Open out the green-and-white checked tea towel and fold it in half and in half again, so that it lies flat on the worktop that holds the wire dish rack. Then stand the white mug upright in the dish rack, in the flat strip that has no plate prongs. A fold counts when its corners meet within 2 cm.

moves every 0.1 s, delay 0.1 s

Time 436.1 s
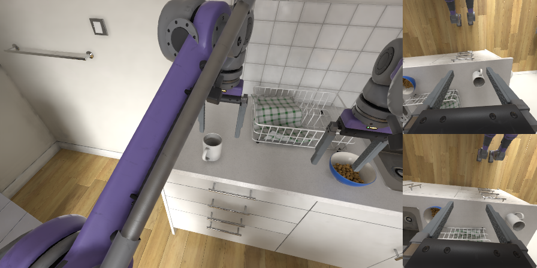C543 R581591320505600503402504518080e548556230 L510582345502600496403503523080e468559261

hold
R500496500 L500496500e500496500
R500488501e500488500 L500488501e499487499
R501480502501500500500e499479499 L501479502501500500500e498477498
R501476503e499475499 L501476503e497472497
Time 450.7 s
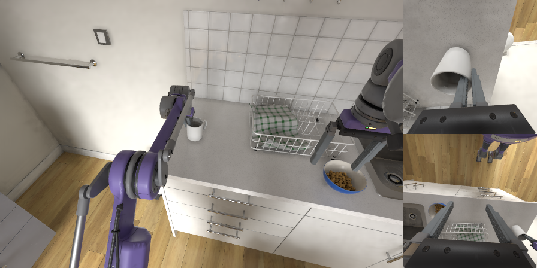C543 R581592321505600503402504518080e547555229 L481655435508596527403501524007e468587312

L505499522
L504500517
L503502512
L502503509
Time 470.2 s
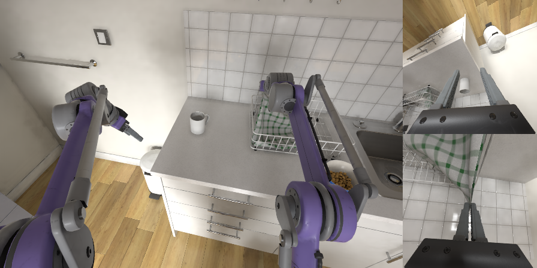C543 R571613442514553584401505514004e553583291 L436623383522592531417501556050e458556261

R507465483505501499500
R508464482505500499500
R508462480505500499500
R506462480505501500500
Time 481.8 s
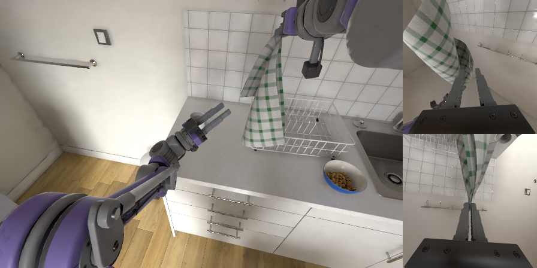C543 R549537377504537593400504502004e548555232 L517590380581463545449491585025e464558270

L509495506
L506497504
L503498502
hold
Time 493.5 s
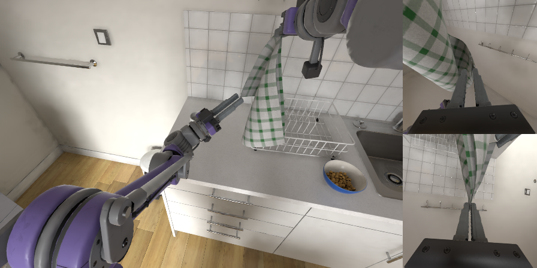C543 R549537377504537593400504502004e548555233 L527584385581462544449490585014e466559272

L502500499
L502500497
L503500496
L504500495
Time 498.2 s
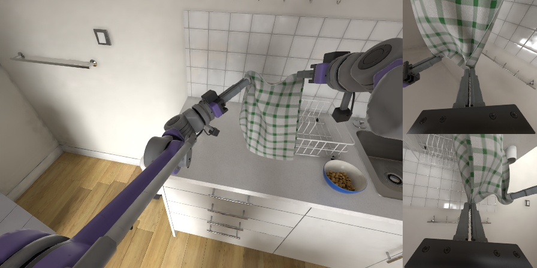C543 R569563372501543590400505498004e545555222 L529570385580471552456531585002e463555256

R500527499 L498488499486502496500
R499527499 L498488499487502495500
R497527500 L499488499487503495500
R496527501 L499488499486503495500
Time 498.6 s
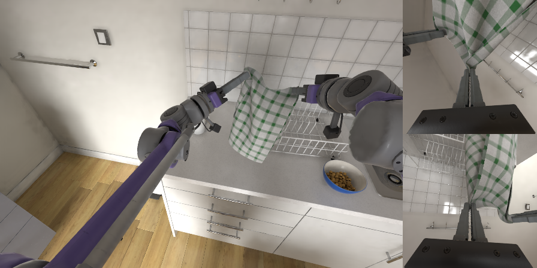C543 R569575372501543590400505499004e544555219 L529565385581476554462550578002e461555251

R494527502 L498488499486502496500
R492526502 L498489498486502496500
R490524502 L499490497488503496500
R489521502 L499491498490502496500
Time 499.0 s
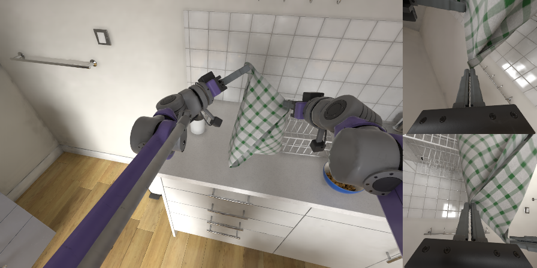C543 R567585372501543590400505499004e545555218 L528561384581482556468566568002e461555246

R490516502 L498493499492501497500
R493512502 L498494500494501498500
R496507501
hold
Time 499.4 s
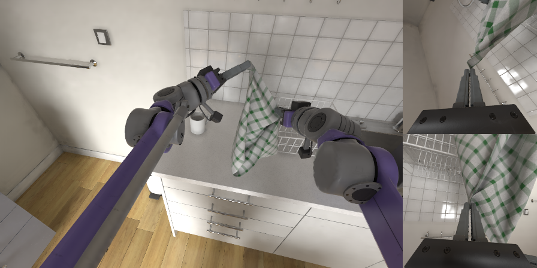C543 R562593373500543590400505498004e545555218 L528558383582487555473576559002e460555245

hold
hold
R499499501499500500526
R496497502
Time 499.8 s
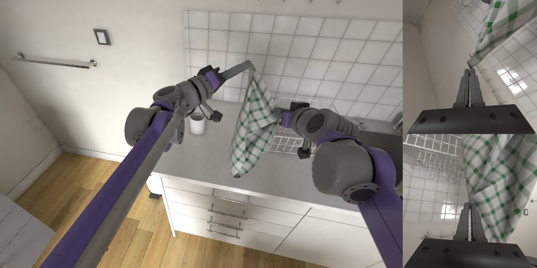C543 R562593373500543590400504498004e545555218 L528558383583487555473576559002e460555245

hold
hold
hold
R500499500
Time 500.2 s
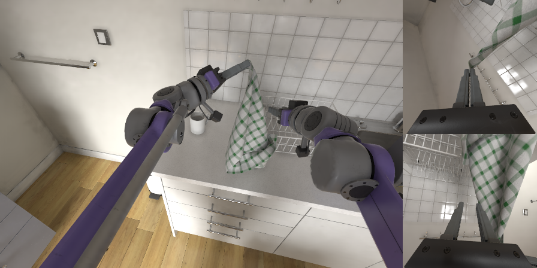C543 R561592374500543590400505498030e546555218 L528558384582486555473575560002e460555245

hold
hold
hold
R501497496
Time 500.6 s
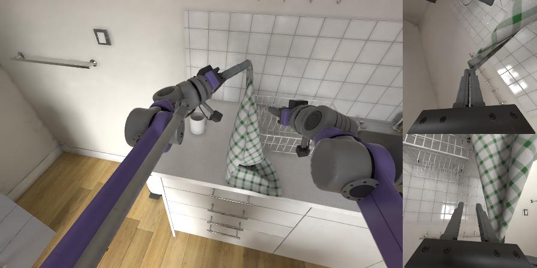C543 R561592374500544590400505498030e546555218 L528558384582486555473575560002e460555245

R502494491
R504492486
R507490483
R510491481
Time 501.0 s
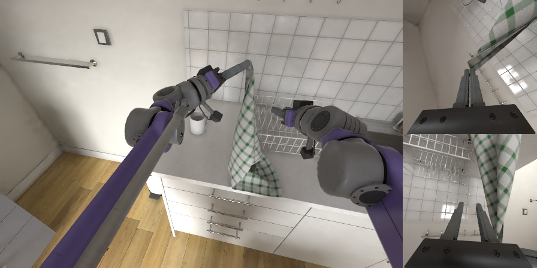C543 R562589370500544590400505498030e545555215 L528558384582486555473575560002e460555245

R512493479
R516497479500498500500
R518500479500496500500
R522503479500496500500
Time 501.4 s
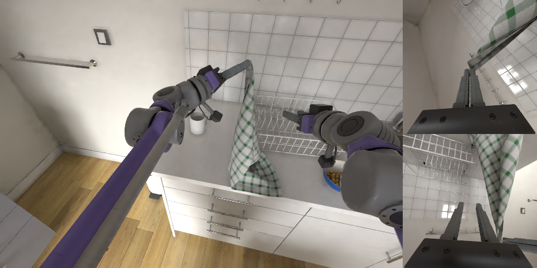C543 R568587361499544590400504496030e541557209 L528558384582486555473575560002e460555245

R526506478500495500500
R530509477500495500500
R533510477500495500500
R537513479500495500500
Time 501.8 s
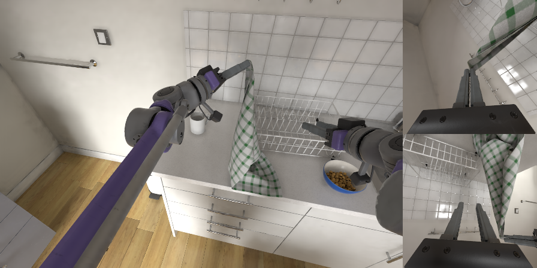C543 R580590351492543590401504489030e535558208 L528558384582486555473575560002e460555245

R539515481500495500500
R538517482500496500500
R534517483500496500500
R527515486499497499500
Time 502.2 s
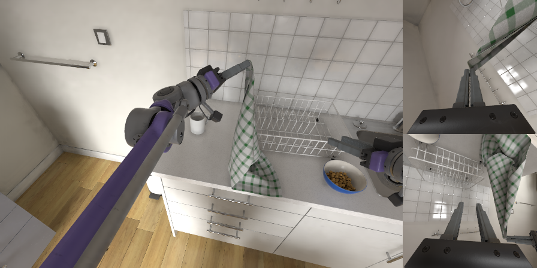C543 R597596343485543589402504482030e532556216 L528558384582486555473575560002e460555245

R519512490499498499500
R510507495
hold
hold
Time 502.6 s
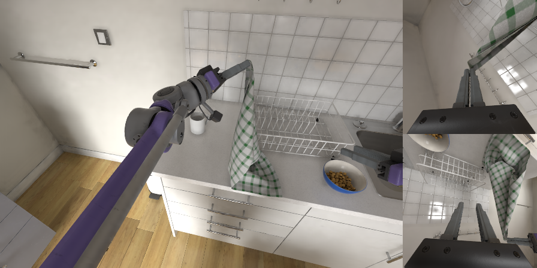C543 R604600340483543589402505479030e535555222 L528558384582486555473575560002e460555245

hold
hold
L500494500499500499500
L500487499499500498500
L500481499498500497500
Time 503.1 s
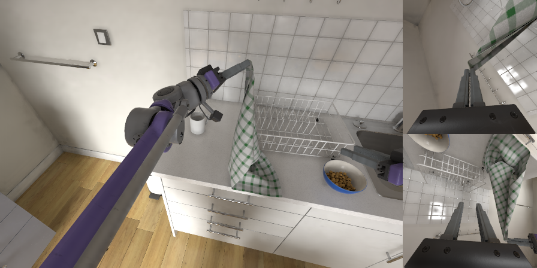C543 R604600340483543589402505479030e535555222 L528557384582486555473576559002e460555245

L499476499498500496500
L499471499498501495500
L499468499498501494500
L499468499498500495500
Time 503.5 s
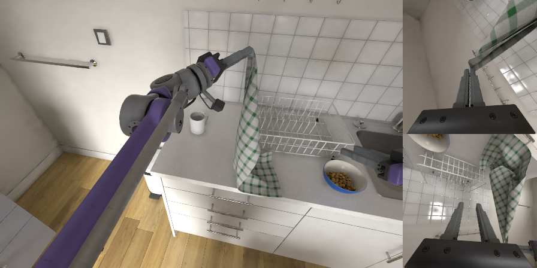C543 R604600340483543589402505479030e535555222 L528547383582483555477579557002e460555244

L499468498498500495500
L499467498498501494500
L499467499498501494500
L499468500498500495500
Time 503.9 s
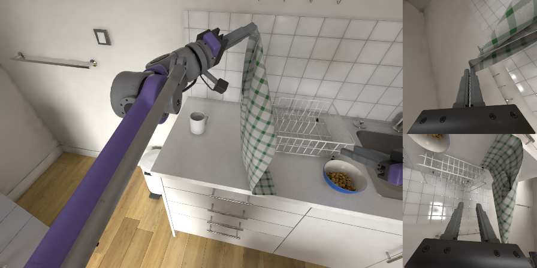C543 R604600340483543589402505479030e535555222 L528533382581479555484582555002e460555244

L499468499498500495500
L498469499498501495500
L497469499499501496500
L496468499499500496500
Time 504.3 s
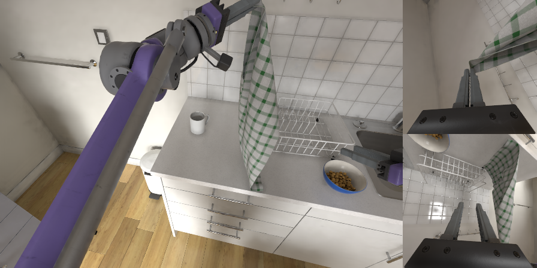C543 R604600340483543589402505479030e535555222 L527521382579476556489585552002e461555246

L496467498499500496500
L498467497499500496500
L499467497499500496500
L499467498499501496500
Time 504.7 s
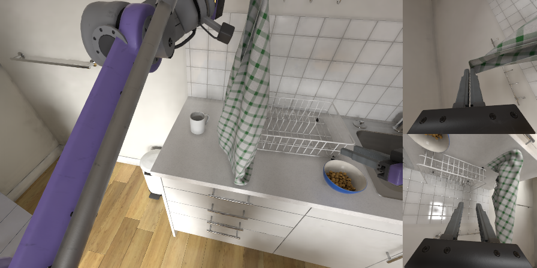C543 R604600340483543589402505479030e535555222 L526508381579473556493586551002e461555250

L499468498499501497500
L499471498499500497500
L498476498499500497500
L499482499499500497500
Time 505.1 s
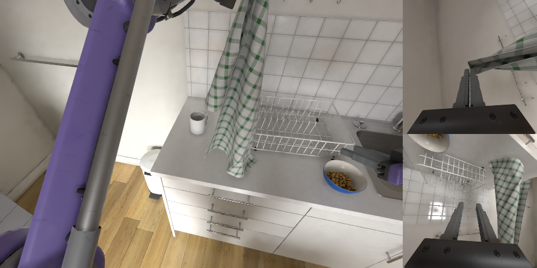C543 R604600340483543589402505479030e535555222 L526493380577471556498587549002e463556258

L499488500
L500494500
hold
hold
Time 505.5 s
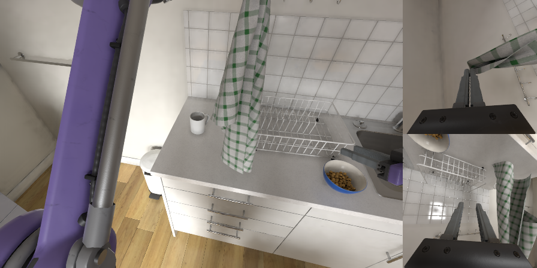C543 R604600340483543589402505479030e535555222 L525487380577470556500588548002e464556262

hold
hold
hold
hold
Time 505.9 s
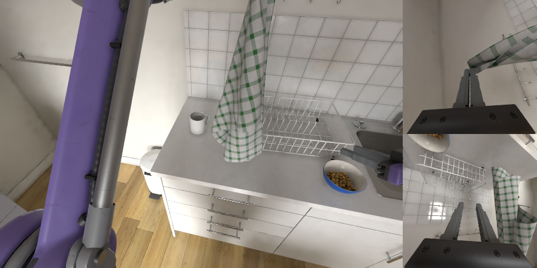C543 R604600340483543589402505479030e535555222 L525487380577469556500588548002e464556262

L500499500
hold
hold
hold
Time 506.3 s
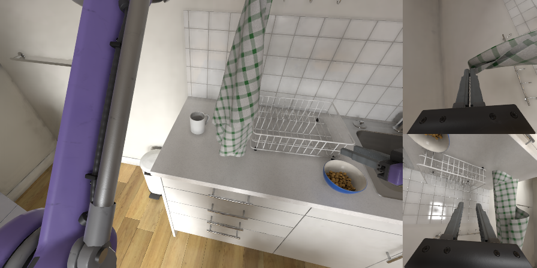C543 R604600340483543589402505479030e535555222 L525487380577469556500588548002e464556262

hold
hold
hold
hold
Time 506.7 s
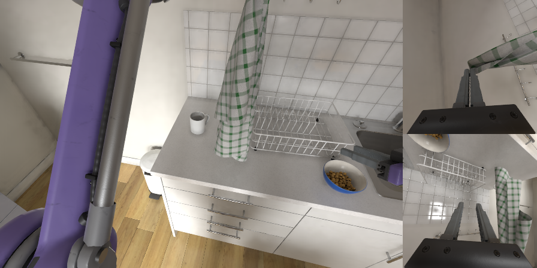C543 R604600340483543589402505479030e535555222 L525487380577469556500588548002e464556262

hold
hold
hold
hold
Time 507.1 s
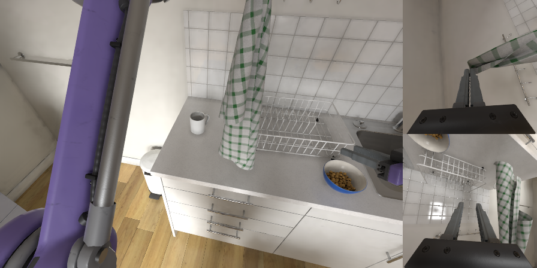C543 R604600340483543589402505479030e535555222 L525487380577469556500588548002e464556262

hold
hold
hold
hold
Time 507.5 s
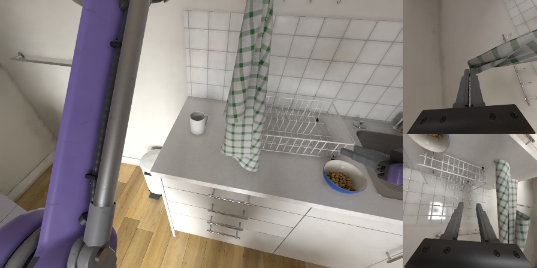C543 R604600340483543589402505479030e535555222 L525487380577469556500588548002e464556262

hold
hold
hold
hold
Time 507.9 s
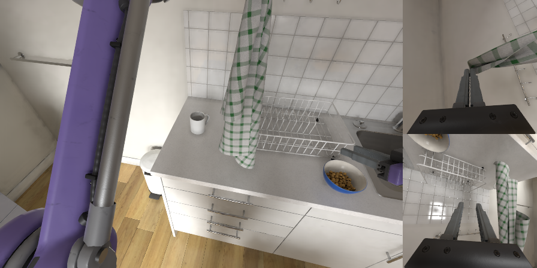C543 R604600340483543589402505479030e535555222 L525487380577469556500588548002e464556262

hold
hold
hold
hold
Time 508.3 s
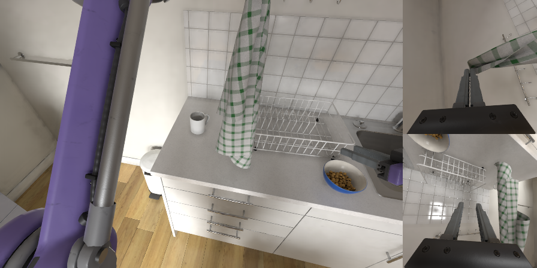C543 R604600340483543589402505479030e535555222 L525487380577469556500588548002e464556262

hold
hold
hold
hold
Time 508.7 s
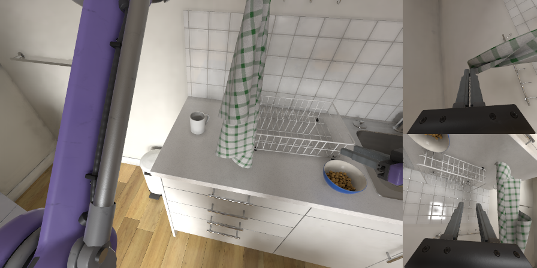C543 R604600340483543589402505479030e535555222 L525487380577469556500588548002e464556262

hold
hold
hold
hold
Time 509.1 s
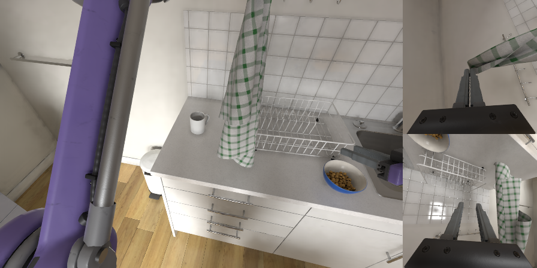C543 R604600340483543589402505479030e535555222 L525487380577469556500588548002e464556262

hold
hold
hold
hold
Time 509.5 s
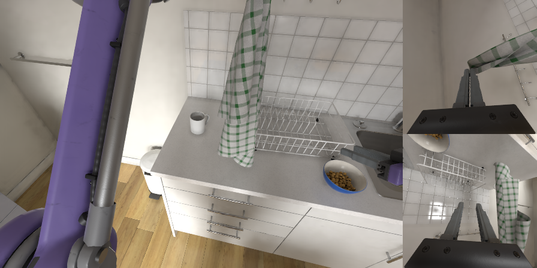C543 R604600340483543589402505479030e535555222 L525487380577469556500588548002e464556262

hold
hold
hold
hold
